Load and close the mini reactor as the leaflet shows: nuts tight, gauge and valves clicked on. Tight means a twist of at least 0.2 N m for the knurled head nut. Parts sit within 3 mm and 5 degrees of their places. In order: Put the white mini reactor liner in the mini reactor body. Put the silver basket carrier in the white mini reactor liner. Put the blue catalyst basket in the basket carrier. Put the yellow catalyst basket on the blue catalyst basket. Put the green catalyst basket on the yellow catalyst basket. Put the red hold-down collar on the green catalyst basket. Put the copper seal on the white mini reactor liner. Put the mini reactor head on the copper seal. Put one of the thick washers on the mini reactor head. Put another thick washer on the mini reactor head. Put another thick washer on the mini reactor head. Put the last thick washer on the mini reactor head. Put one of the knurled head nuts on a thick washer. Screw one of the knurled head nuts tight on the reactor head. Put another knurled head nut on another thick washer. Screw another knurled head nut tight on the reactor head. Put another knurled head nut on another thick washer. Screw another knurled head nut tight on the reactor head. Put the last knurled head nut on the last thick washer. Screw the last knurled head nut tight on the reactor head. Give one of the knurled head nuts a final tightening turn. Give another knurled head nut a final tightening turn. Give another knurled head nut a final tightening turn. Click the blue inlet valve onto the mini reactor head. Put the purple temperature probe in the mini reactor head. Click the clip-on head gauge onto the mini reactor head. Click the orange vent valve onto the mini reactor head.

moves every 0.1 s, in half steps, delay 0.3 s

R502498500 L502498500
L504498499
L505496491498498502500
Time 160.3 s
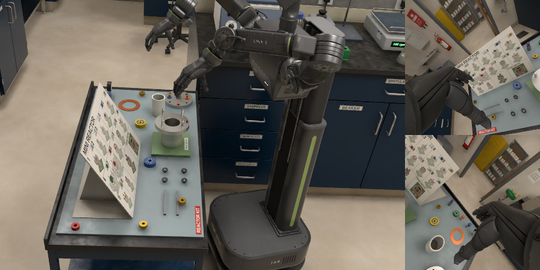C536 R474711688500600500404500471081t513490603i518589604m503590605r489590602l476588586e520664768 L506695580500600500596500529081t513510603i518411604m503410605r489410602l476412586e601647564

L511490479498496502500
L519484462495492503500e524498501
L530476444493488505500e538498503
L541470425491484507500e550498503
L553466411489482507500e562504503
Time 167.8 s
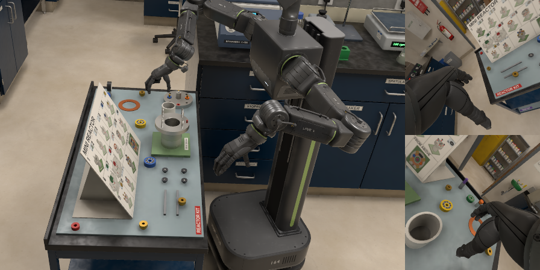C536 R473759687500600500403500478069t513498605i520580605m505580605r492534556l482533550e507687762 L539725524500600500595500530081t513510603i518411604m503410605r489410602l476412586e629705550

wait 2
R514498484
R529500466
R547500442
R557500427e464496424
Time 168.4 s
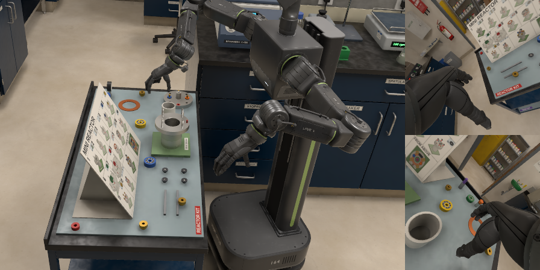C536 R473759687500600500403500478069t513498605i520580605m505580605r492534556l482533550e507687763 L539725524500600500595500530081t513510603i518411604m503410605r489410602l476412586e629705550

R554500429
R547500440
R531500464500500500500
R519498482
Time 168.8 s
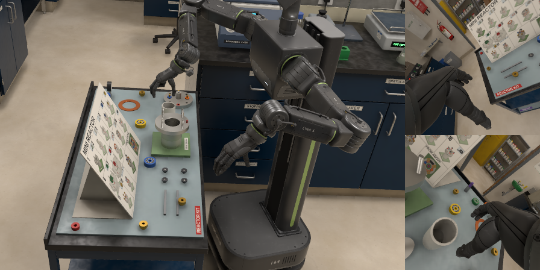C536 R480759677500600500403500478069t513498605i520580605m505580605r492534556l482533550e504687756 L539725524500600500595500530081t513510603i518411604m503410605r489410602l476412586e629705550

hold
hold
hold
hold
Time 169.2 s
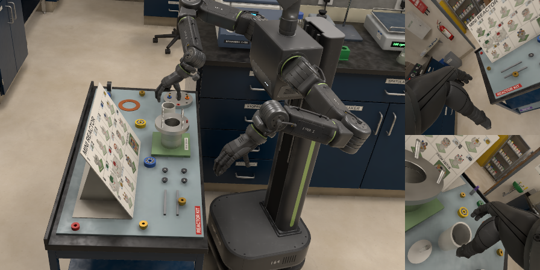C536 R485759671500600500403500478069t513498605i520580605m505580605r492534556l482533550e500687747 L539725524500600500595500530081t513510603i518411604m503410605r489410602l476412586e629705550

R500512502
R500524502
R500538502
R502544502
R502542502
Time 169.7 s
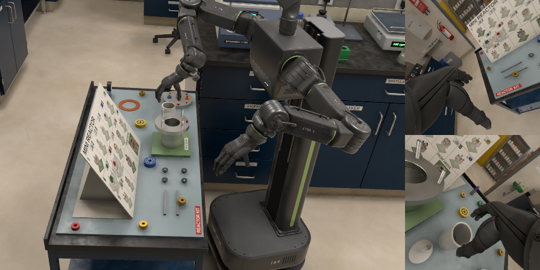C536 R485760671500600500403500478069t513498605i520580605m505580605r492534556l482533550e500687747 L539725524500600500595500530081t513510603i518411604m503410605r489410602l476412586e629705550

R502536502e495518491
R502522502e497508492
hold
hold
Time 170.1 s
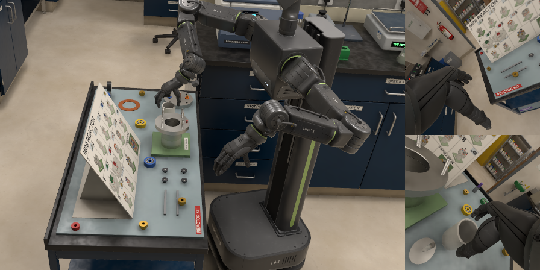C536 R485767671500600500403500478069t513498605i520580605m505580605r492534556l482533550e499691746 L539725524500600500595500530081t513510603i518411604m503410605r489410602l476412586e629705550

Rt500502500i500496500m500497500
Rt500505500i500493500m500495500
Rm500495500
Rt500504500i500494500m500495500
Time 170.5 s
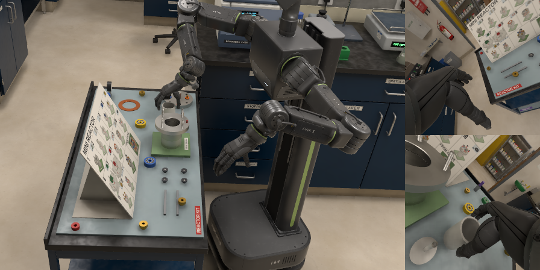C536 R485769671500600500403500478069t513499605i520580605m505580605r492534556l482533550e499692745 L539725524500600500595500530081t513510603i518411604m503410605r489410602l476412586e629706550

Rt500504500i500494500m500495500
Rt500504500i500494500m500495500
Rt500504500i500499500m500495500
Rt500499500m500495500
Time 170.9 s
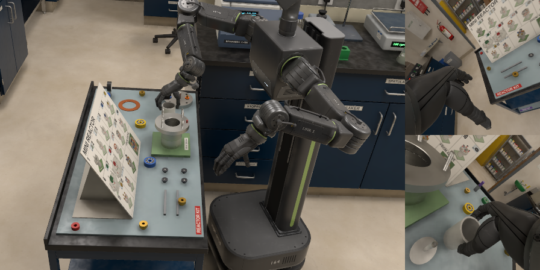C536 R485769671500600500403500478056t513504605i520572605m505574605r492534556l482533550e499692745 L539725524500600500595500530081t513510603i518411604m503410605r489410602l476412586e629706550

Rt500504500i500497500m500498500
Rt500514499i500492500m500495499r500500498l500500498
Rt501523497i499489499m500491498l501500498
Rt501525497i499489499m500490498r500500497l501500498
Rt501525496i499487498m500488497l501500498
Rr500500498
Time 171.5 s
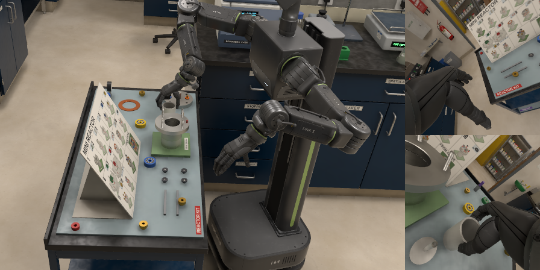C536 R485769671500600500403500478051t513505604i520569605m505570605r492534555l482533550e499692745 L539725524500600500595500530081t513510603i518411604m503410605r489410602l476412586e629706550

Rr500500498l500500498
Rr500500498l500500498
hold
Rt502525497r500500498l500500498
hold
